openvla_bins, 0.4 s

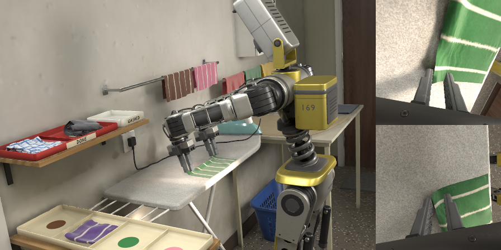R 119 130 1989, 33 94 8, 78 -23 -58, 20. L 3 187 1813, 33 94 8, 78 -22 -58, 20. Base. Camera 1513, -10 -97 -24

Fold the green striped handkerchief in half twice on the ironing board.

123 125 130 128 129 128 69 124 124 131 128 128 128 69 128 128 128
